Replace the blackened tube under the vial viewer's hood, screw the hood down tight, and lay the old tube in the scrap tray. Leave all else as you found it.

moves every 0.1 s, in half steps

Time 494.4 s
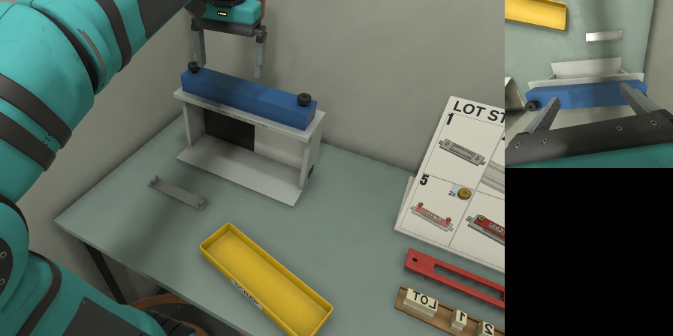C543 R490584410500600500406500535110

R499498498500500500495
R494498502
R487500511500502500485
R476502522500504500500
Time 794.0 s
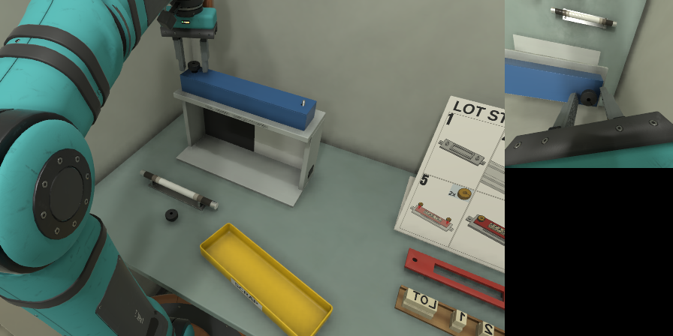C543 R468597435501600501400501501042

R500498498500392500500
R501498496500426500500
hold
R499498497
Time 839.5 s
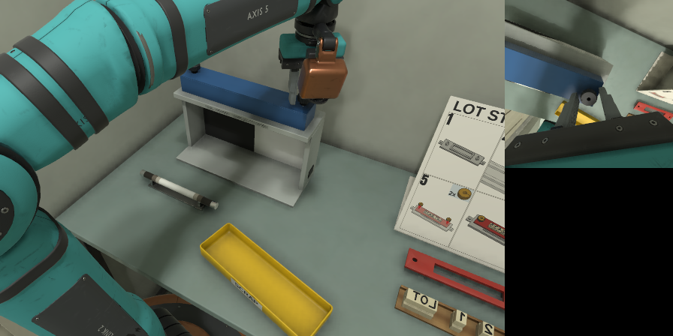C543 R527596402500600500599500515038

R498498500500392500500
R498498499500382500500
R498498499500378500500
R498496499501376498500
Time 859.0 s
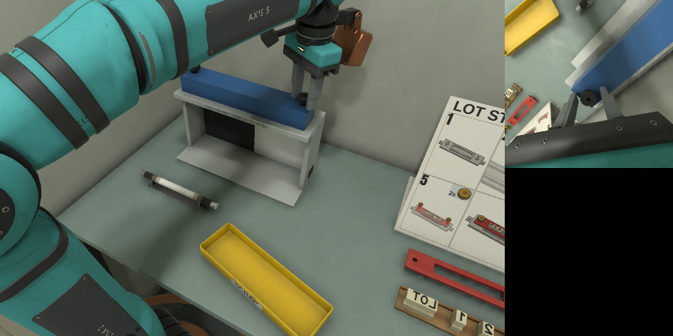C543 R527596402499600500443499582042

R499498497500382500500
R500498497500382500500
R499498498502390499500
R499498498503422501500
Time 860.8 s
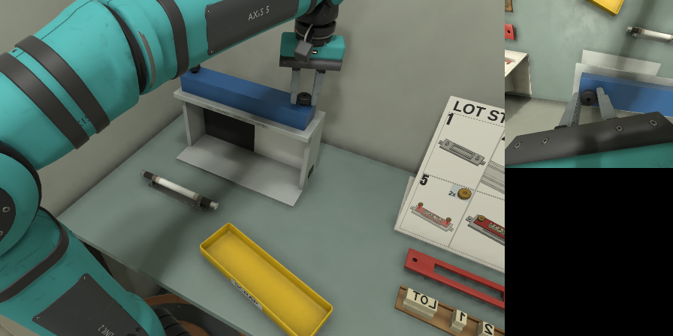C543 R527596402499600499401499511030

R500498500500500500496
R500498500500500500496
hold
R498498498
R498498498500500500496
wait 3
R498498498500508500500
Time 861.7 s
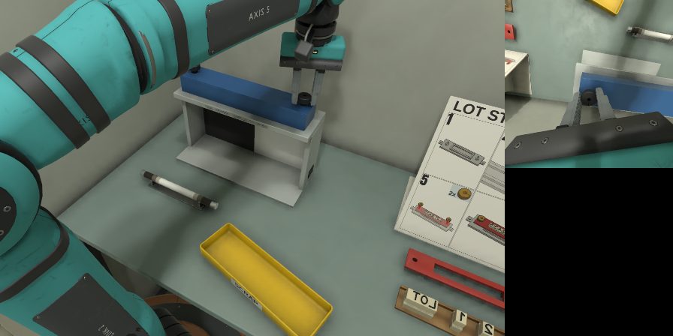C543 R527596402499600499401499511027

R498498498500536500500
R498498498500568500500
R498498498500592500500
R498498499500600500500
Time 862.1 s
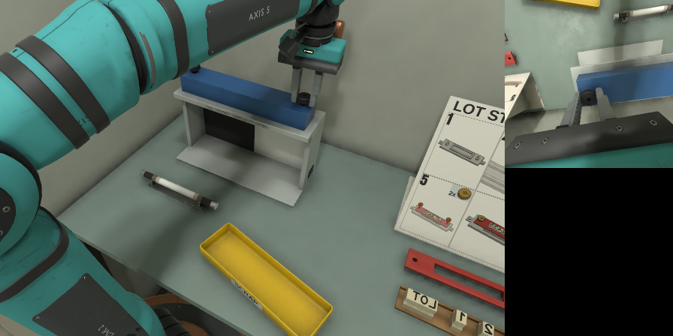C543 R527596402499600500412499547027

R497498499500602500500
R497498499500604500500
R499498498500604500500
R498498499498604499500
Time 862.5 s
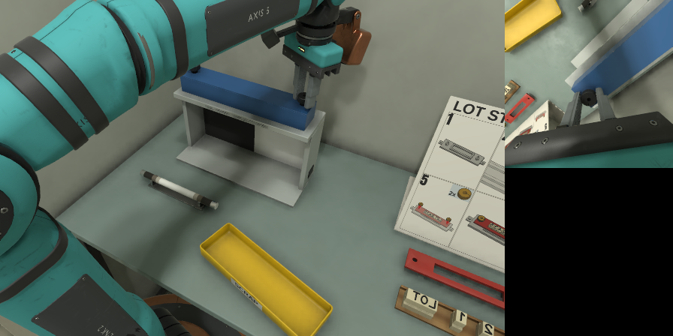C543 R527596402499600500453499588027

R498498499498604499500
R498498499498604499500
R498498499498604499500
R498498500498604500500
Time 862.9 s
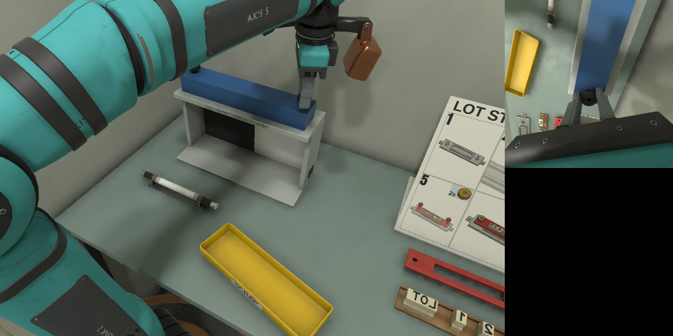C543 R527596402499600501511499599027

R498498498498604500500
R498498498500604500500
R497498499500602500500
R499498498498602501500
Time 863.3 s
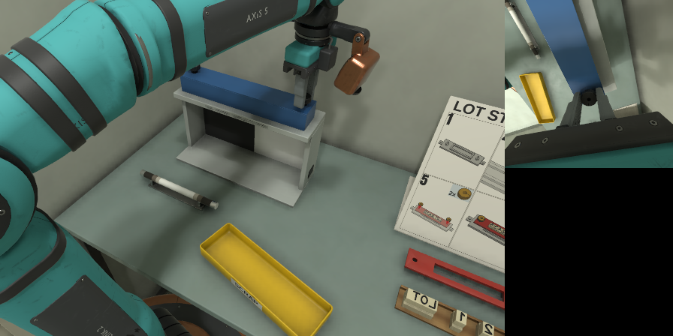C543 R527596403500600501565499576027

R499498498498604501500
R499498499499604501500
R498498499499604502500
R499498497500604500500
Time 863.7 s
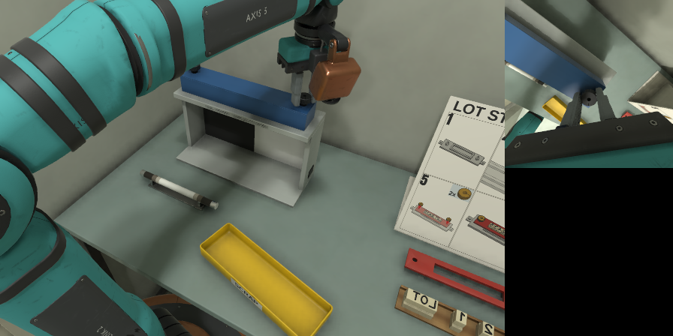C543 R527596403500600501597499526027

R499498497498596499500
R498498498498568500500
hold
hold
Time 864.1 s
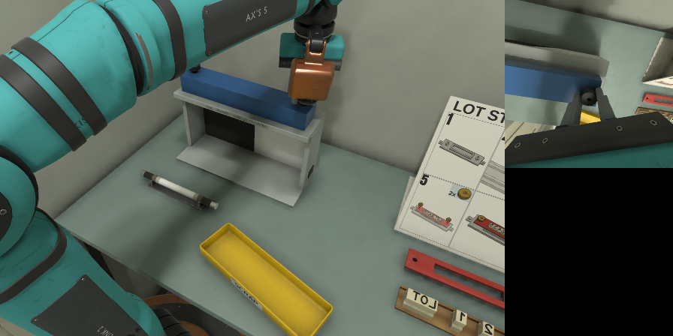C543 R527596403501600500599499490027

hold
hold
R498498498500500500515
hold
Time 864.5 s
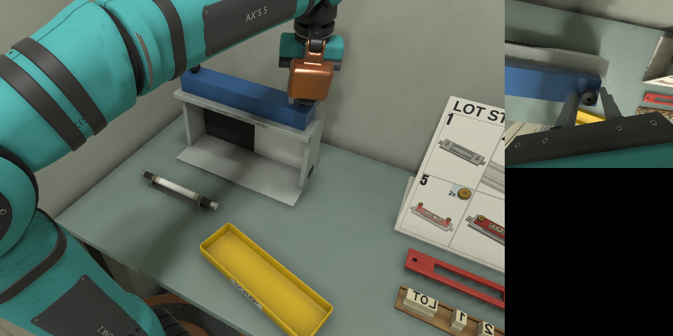C543 R527596403501600500599499489042

hold
hold
R500498498500492500500
R500498498500458500500
R500498498500422500500
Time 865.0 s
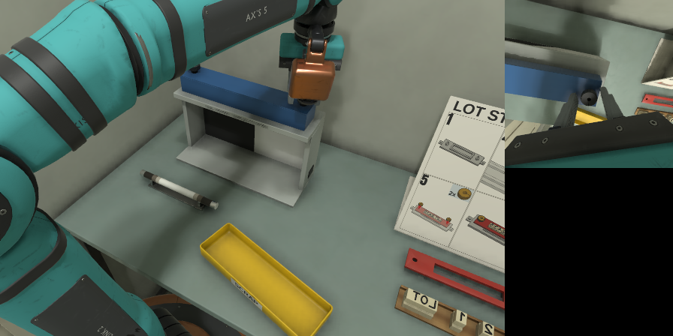C543 R527596403501600500600499495042

R498498498500394500500
R498498500502384500500
R498498500502380500500
R499498497500380500500
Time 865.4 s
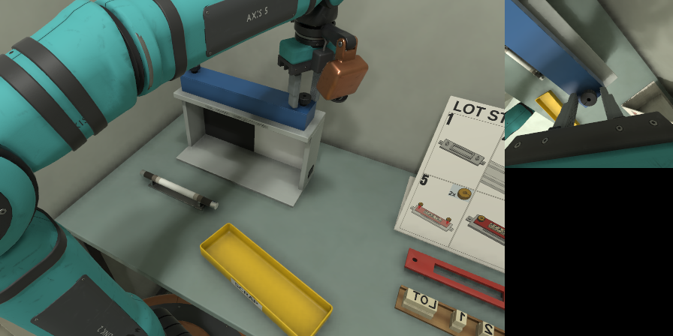C543 R527596403500600501583500555042

R499498497501380498500
R500498497501380499500
R499498498502380499500
R499498498500380500500
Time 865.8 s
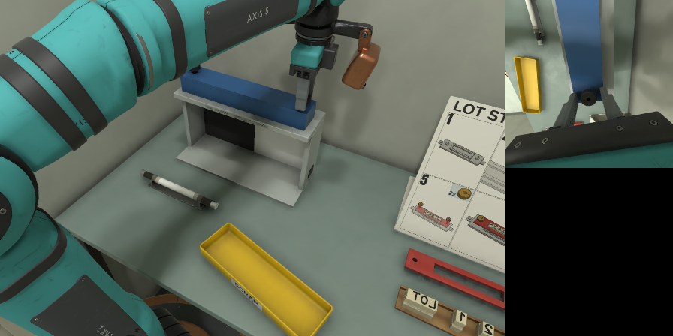C543 R527596403499600501529499596042

R498498499500382500500
R498498496500382500500
R498498496502380500500
R499498496502380500500
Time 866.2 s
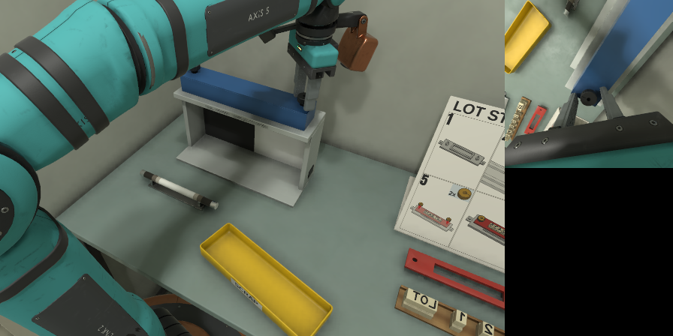C543 R527596402499600500462499592042

R499498497502380501500
R498498499500380500500
R499498499500380500500
R499498498500384500500
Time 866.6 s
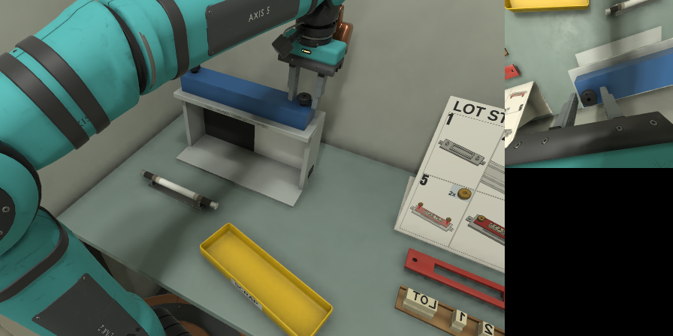C543 R527596402499600500412499547042

R499498498501416502500
R499496498501452502500
hold
R498498498
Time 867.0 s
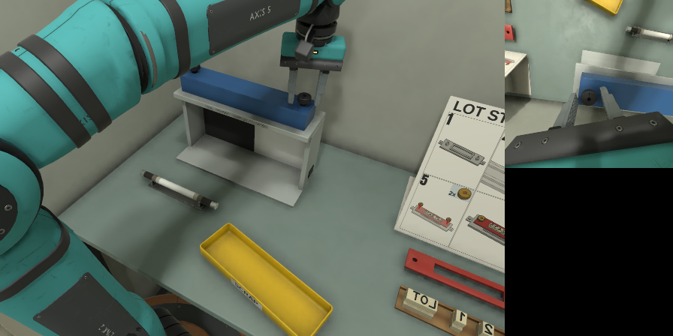C543 R527596402498600499401498511042

hold
hold
hold
R500498498500500498496
hold
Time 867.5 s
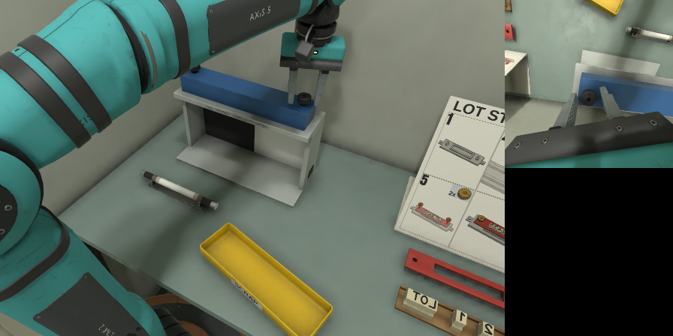C543 R527596402498600499401498511038

R498498498502500500496
hold
R498498498500502500496
hold
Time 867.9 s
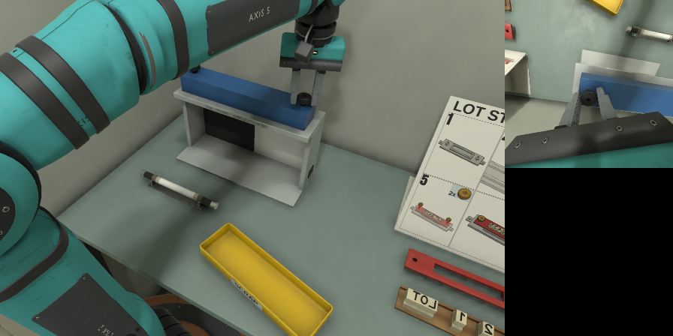C543 R527596402498600500401498511030

R500498498500500500496
hold
R498498498500500500496
R498498498500500500500
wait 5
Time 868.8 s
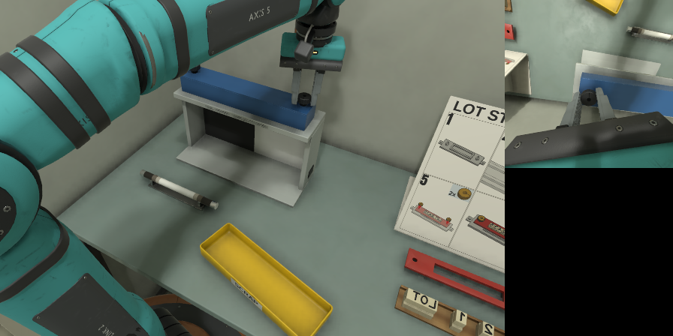C543 R527596402499600499401499511027

R498498498500516500500
R498498498500546500500
R498498498500576500500
R498498498500594500500
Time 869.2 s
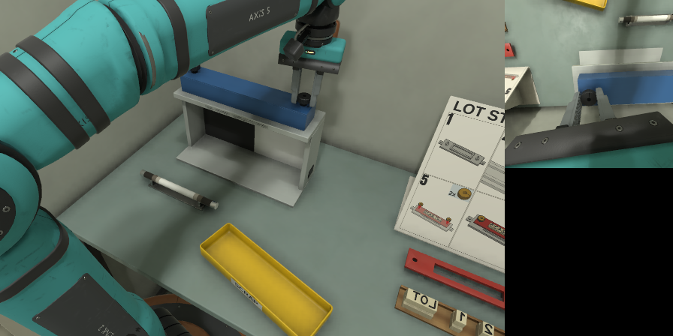C543 R527596402498600500407499537027

R497498499500602500500
R499498498500604500500
R499498498500604500500
R499498499500604500500
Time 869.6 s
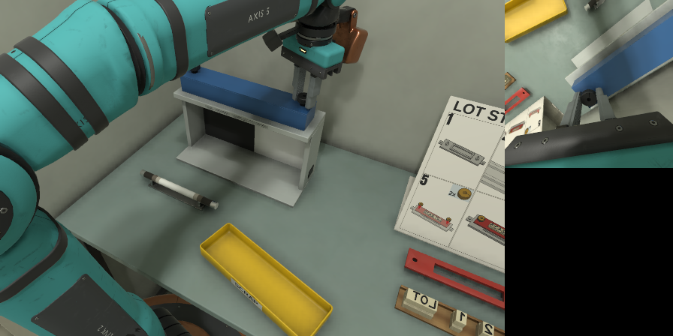C543 R527596402499600501444499583027

R498498499500604500500
R498498499498604499500
R498498499498602499500
R498498500498602500500
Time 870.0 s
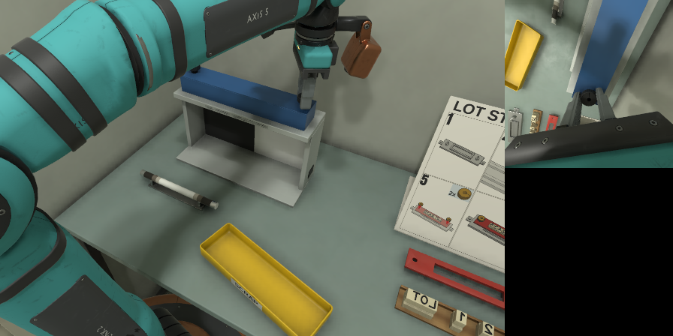C543 R527597402499600501501499600027

R498498498498604500500
R500498498500604500500
R500498498500604500500
R499498498500604500500
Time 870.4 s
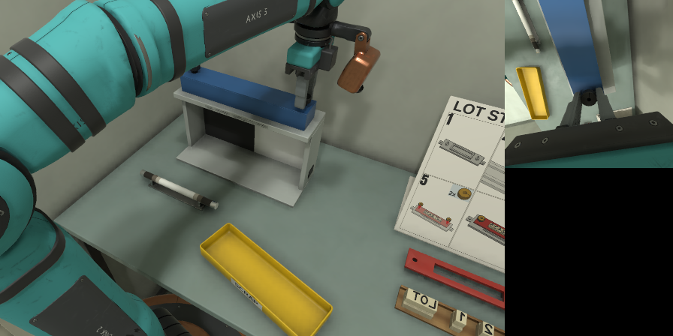C543 R527597403500600501557499582027

R499498498498604501500
R499498498498604501500
R499498499499604501500
R498498499500604500500
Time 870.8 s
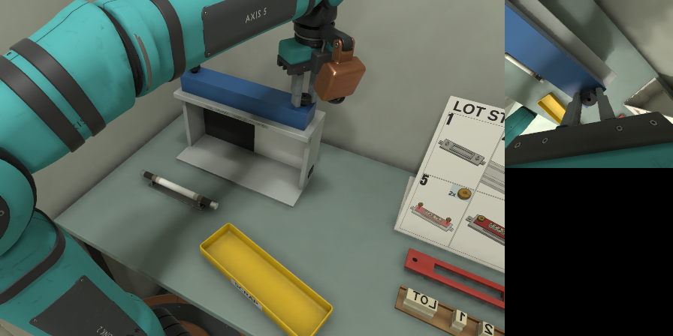C543 R527597403501600501593499536027

R498498499500604500500
R499498498500588500500
R498498498500556500500
hold
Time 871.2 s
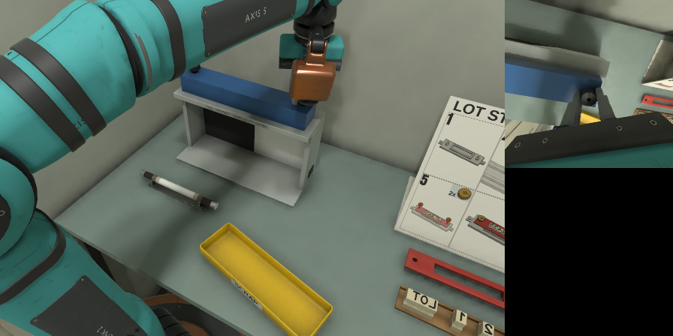C543 R527597403501600501600499491027

hold
hold
hold
R498498498500500500515
hold
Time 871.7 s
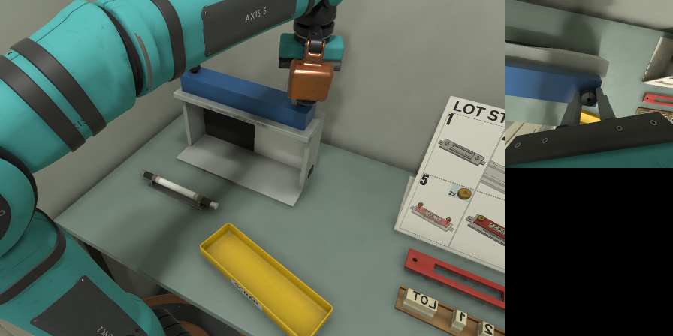C543 R527597403501600500599499490035

hold
hold
hold
R500498498500482500500
R500498498500446500500
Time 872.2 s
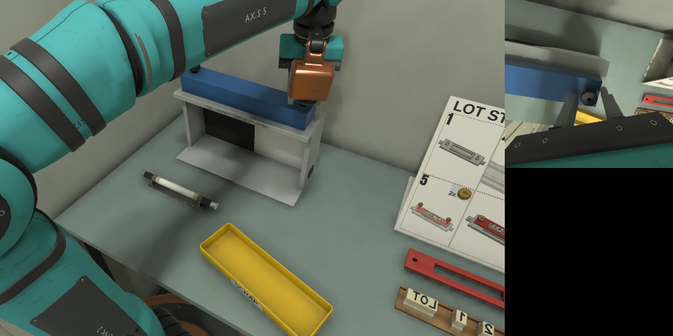C543 R527597403501600500600499495042

R500498498500412500500
R498498500502390500500
R498498500502384500500
R499498497500382500500
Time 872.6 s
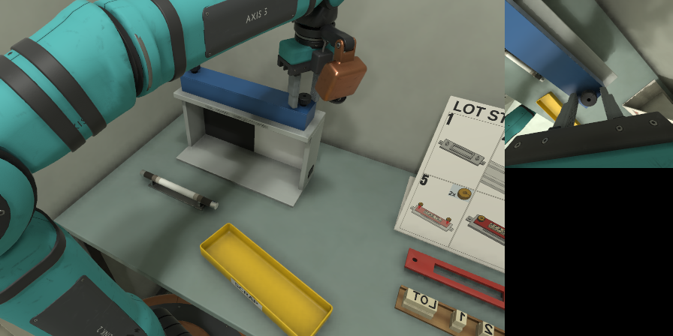C543 R527597403500600501585499552042

R499498497500380500500
R500498497501380498500
R499498499501380499500
R498498497502380499500
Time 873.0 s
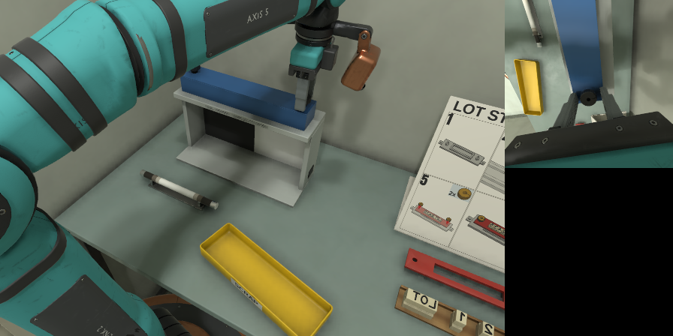C543 R527597403499600501532499595042

R497498497500380500500
R498498499500380500500
R498498498500380500500
R500498498502380500500
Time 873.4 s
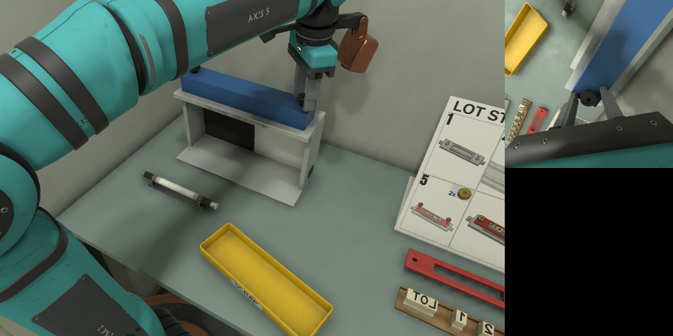C543 R527597403499600500464499593042

R499498498502380501500
R499498497502382501500
R500498497500382500500
R500498497500380500500
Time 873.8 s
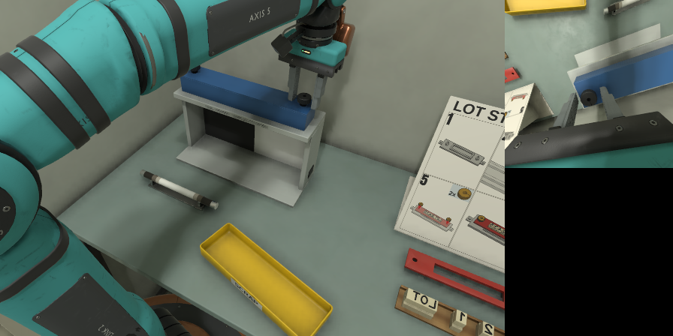C543 R527597402498600500413499550042

R499498498500392500500
R497498499500426500500
R498496499
hold
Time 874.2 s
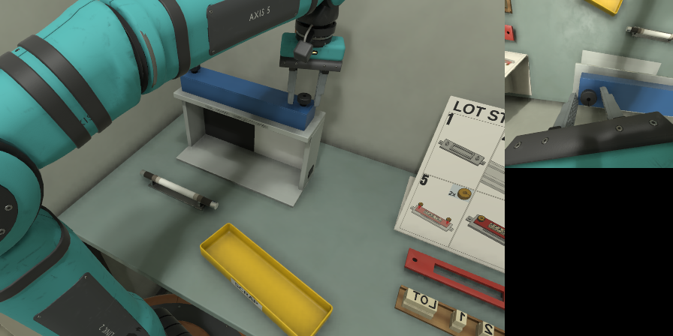C543 R527597402499600499401499511042

hold
hold
R500498498500500500496
hold
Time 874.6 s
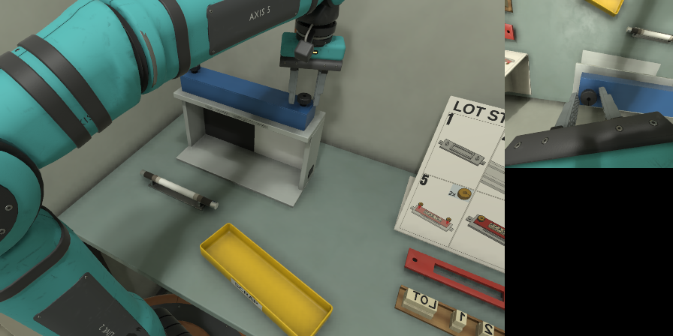C543 R527596402499600499401499511038

R498498498500500500496
hold
R498498498502500500496
hold
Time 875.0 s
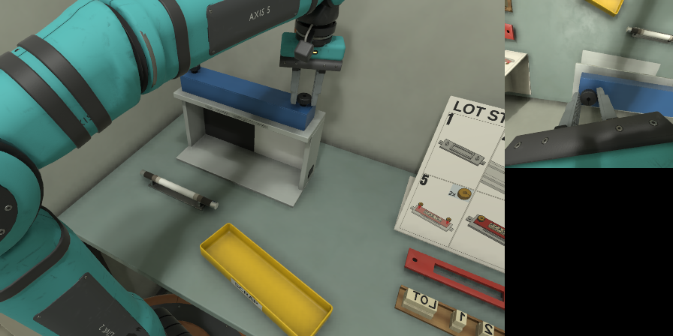C543 R527596402498600499401499511030

R500498498500500500496
hold
R498498498500500500496
hold
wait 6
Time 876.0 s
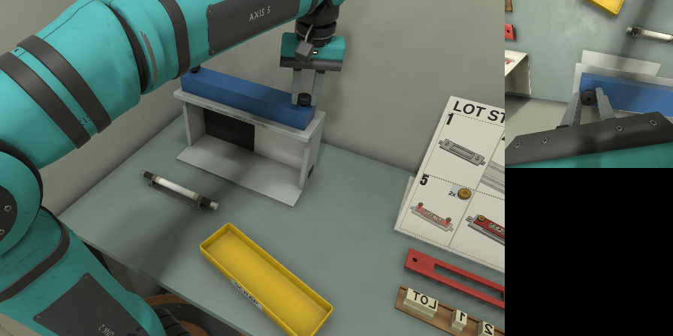C543 R527596402499600499401499511027

R498498498500510500500
R498498498500540500500
R498498498500570500500
R498498498500592500500
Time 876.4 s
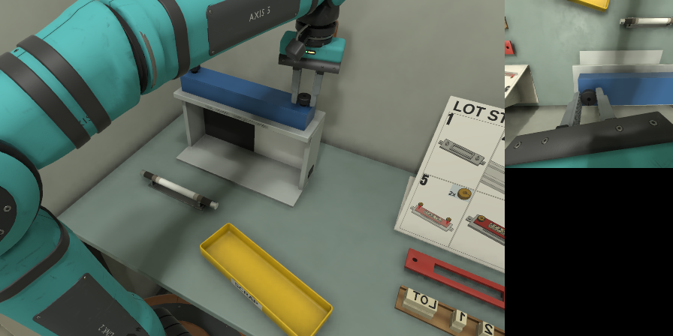C543 R527596402498600500406499534027

R499498498500600500500
R499498498500604500500
R499498498500604500500
R499498498500604500500
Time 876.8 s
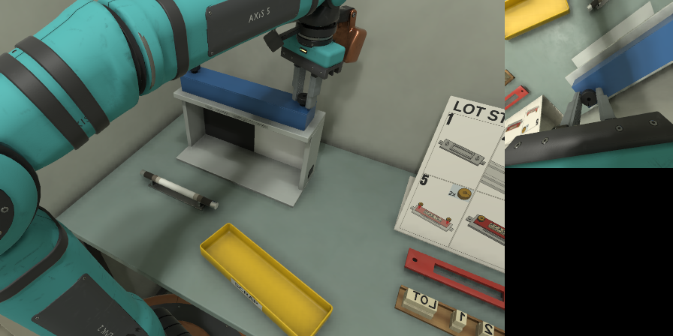C543 R527597402498600501441499581027

R498498499500604500500
R498498499500604500500
R499498497500604500500
R499498498500602500500
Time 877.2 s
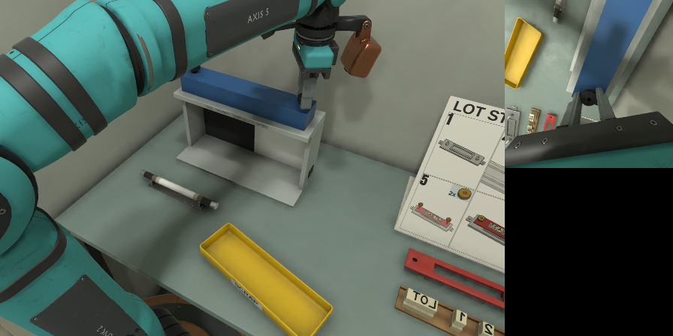C543 R527597402499600501497499600027

R498498498500602500500
R498498498500604500500
R500498498500604500500
R499498498500604500500
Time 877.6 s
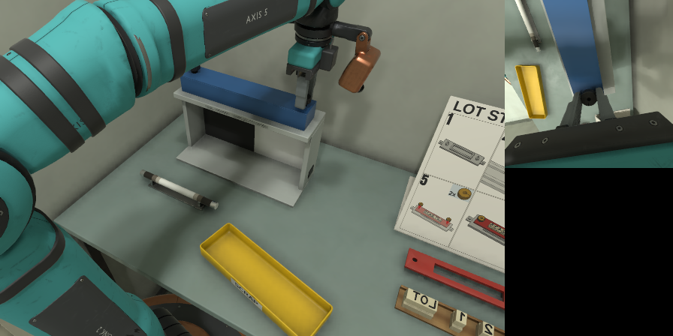C543 R527597403500600502554499584027

R499498498498604501500
R499498498498604501500
R499498499500604500500
R498498499500604500500
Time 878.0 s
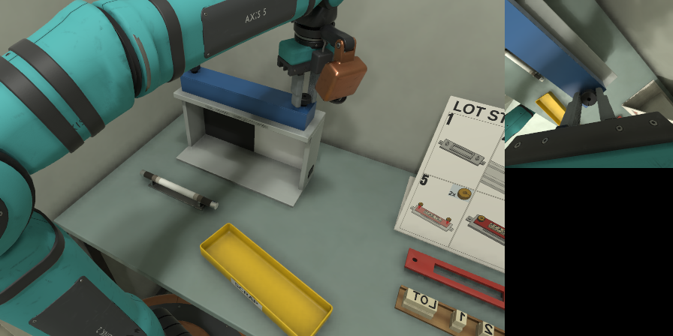C543 R527597403501600501592499539027

R498498499500604500500
R499498497500594500500
R498498498500564500500
hold
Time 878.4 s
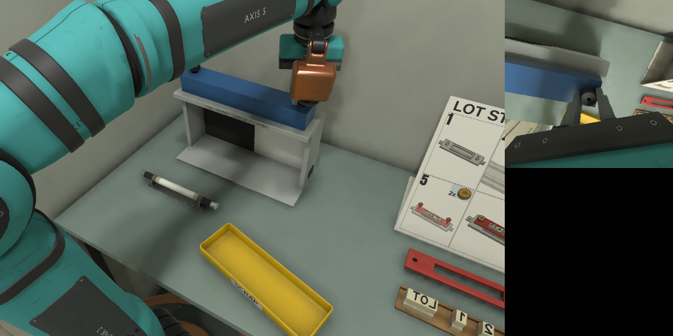C543 R527597403501600501600499492027

hold
hold
hold
R498498498500500500515
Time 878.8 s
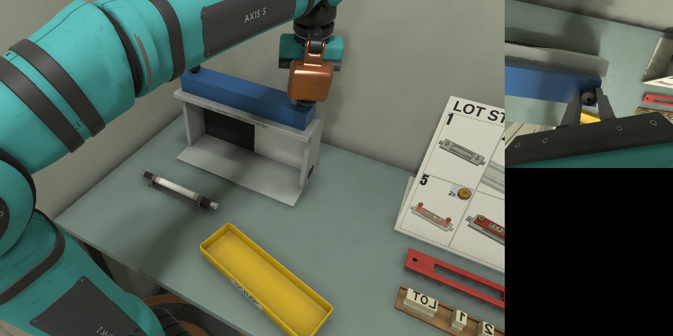C543 R527597403501600501599499490029

hold
hold
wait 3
R498498498498500502500
R498498498498500504500
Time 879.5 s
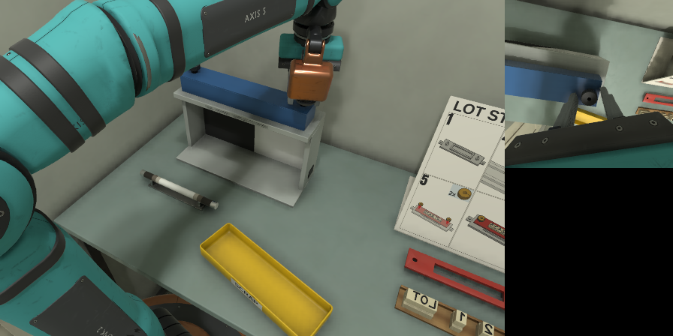C543 R527597402501600500599499490042

hold
hold
hold
R500498498500480500500
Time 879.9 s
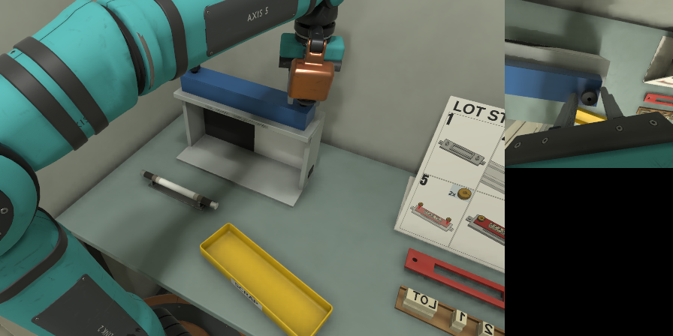C543 R527597402499600500599501490042

R500498498500442500500
R500498498500408500500
R498498498500390500500
R498498498500382500500
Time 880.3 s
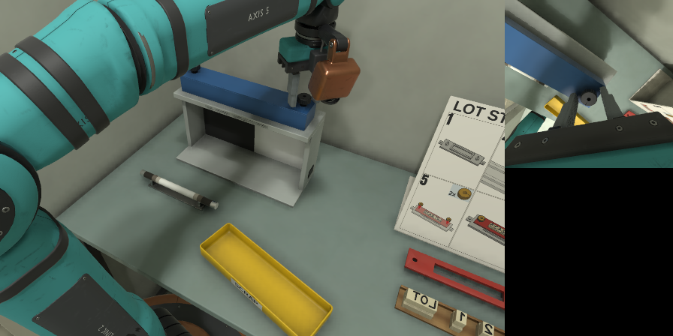C543 R527597402499600500592501539042

R499498497500380500500
R499498497503380499500
R498498499503380500500
R499498499501380499500
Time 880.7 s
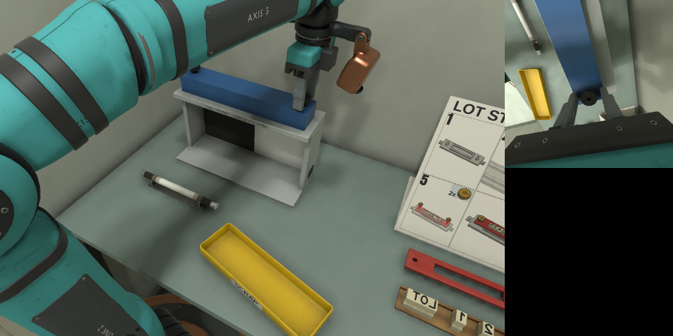C543 R527597402499600500546500589042

R499498498500380500500
R499498498500380500500
R498498498500382500500
R498496498502382500500
